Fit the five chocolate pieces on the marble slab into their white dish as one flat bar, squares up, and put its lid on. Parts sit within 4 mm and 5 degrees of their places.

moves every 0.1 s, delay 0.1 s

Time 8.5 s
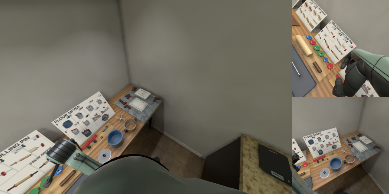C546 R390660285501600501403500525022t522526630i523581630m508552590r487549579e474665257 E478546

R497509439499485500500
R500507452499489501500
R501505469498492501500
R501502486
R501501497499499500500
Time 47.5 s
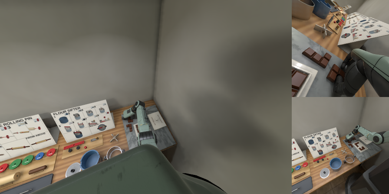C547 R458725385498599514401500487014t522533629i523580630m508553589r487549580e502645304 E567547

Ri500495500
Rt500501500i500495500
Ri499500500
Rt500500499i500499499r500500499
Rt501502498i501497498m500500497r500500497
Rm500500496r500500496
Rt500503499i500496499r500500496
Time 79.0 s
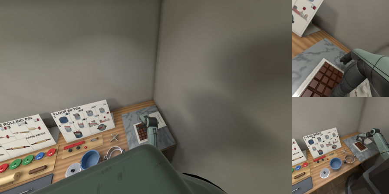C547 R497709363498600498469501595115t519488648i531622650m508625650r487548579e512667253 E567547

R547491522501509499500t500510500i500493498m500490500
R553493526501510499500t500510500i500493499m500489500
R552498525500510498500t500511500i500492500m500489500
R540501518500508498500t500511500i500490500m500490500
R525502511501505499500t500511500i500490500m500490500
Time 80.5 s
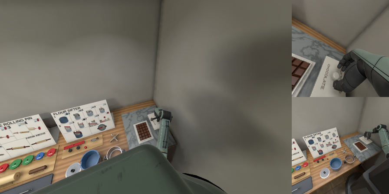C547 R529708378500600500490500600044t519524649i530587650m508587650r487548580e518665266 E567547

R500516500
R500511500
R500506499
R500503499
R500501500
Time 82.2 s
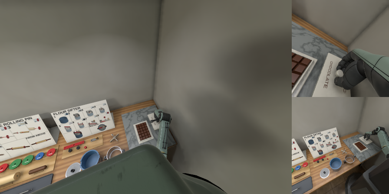C547 R529715379500600500490500600023t520535649i531577650m508577650r487548580e518665265 E567547

Rt500508497i500496498m500497498r500500498
Rt501515496i499492498m500494497r500500496
Rt501513496i499493498
Rr500500496
Rt501513496i499492498r500500497
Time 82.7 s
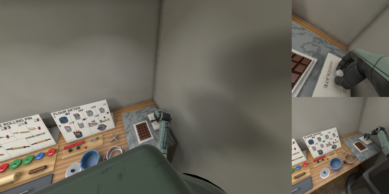C547 R529715378500600500490500600020t520537648i531576650m508576650r487549576e518665265 E567547

Rm499493498r500500497
Rt501514496r500501497
Rr500501497
R500498500t502515496r500501497
R500497500i498492498m500493497r500501497
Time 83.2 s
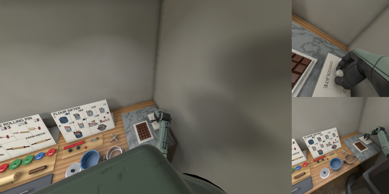C547 R529715378500600500490500600019t520537648i531576650m507575650r487550571e518665265 E567547

R500493500r500501497
R500490500t502517495i498490497m500492497r500501498
R500488500t502518495r500501499
R500486500
R500487500
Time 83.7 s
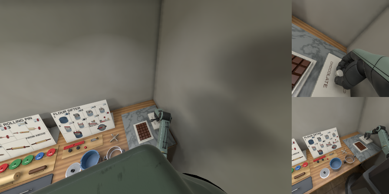C547 R529711378500600500490500600019t520537649i530576650m508575650r487551568e518665265 E567547

R500489500
hold
hold
hold
R493495494
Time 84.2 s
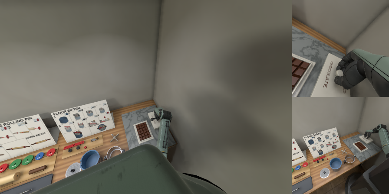C547 R529707378500600500490500600019t520537649i530576650m508575650r487551568e518665266 E567547

R484491487
R473491477
R464492470
R460496466500499501500
R460500467t501518494
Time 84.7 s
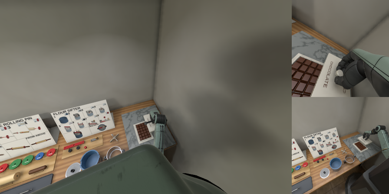C547 R516704368500600501490500600019t520537649i530576650m508575650r487551568e514667256 E567547

R460505468
R462508469500499501500
R472507476
R482505485
R491503493
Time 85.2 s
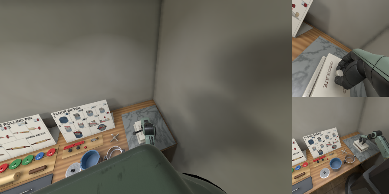C547 R497707352500600501489499599019t520538648i530576650m508575650r487551568e512668239 E567547

hold
hold
hold
R501501500
R501504499501500500500
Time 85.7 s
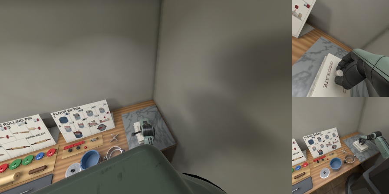C547 R495708351499600501489499599019t520538648i530576650m508575650r487551568e512668237 E567547

R500506499
R500506500
R500506500
R500505500
R500503500t500517495
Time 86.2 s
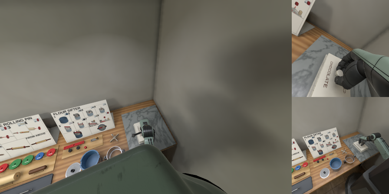C547 R495712351499600501489499599019t520538648i530576650m508575650r487551568e513668236 E567547

R500501500
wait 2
R500500500t500509497i499495498m500496498
Rt501500500i500499500m500499500
R500499499t500499500i500501500m500501500
R500497499i500501500
R500492500t499500500i500501500m500501500
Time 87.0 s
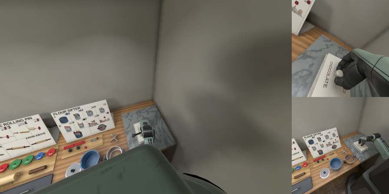C547 R495712351499600502489498599022t520536649i531578650m508576650r487551568e513668236 E567547

R500486500t500499500i500501500m500501500
R500476498t500495500i500505500m500505500r500500501
R501466495t500492500i500507500m500508500r500498505
R502458488t500490500i500509500m500510500r500499506
R503456481t500489500i500510500m500511500r500499507
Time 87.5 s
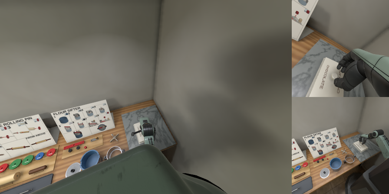C547 R496699349499600502489498599034t519530649i531584650m508583650r487550571e512668237 E567547

R504461478t500489500i500511500m500511500r500499506
R503467479t500489500i500511500m500511500r500499505
R502477485t500489500i500510500m500511500r500499503
R502486490t500489500i500510500m500510500
R501494495t500490500i500509500m500509500r500500501
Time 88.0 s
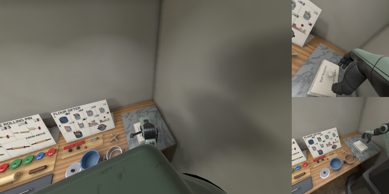C547 R497681340499600502489497599069t519512649i531601650m508601650r487549579e513668235 E567547

hold
R500500500
hold
hold
hold
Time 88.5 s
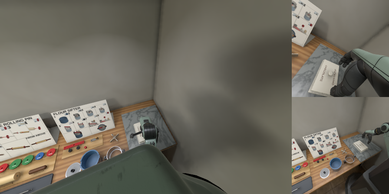C547 R497680339499600502489498599084t519504649i531608650m508608650r487549580e513668235 E567547

hold
hold
hold
hold
hold
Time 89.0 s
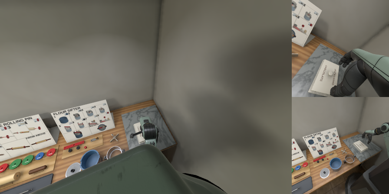C547 R497680339499600502489498599084t519504649i531608650m508608650r487549580e513668235 E567547

done
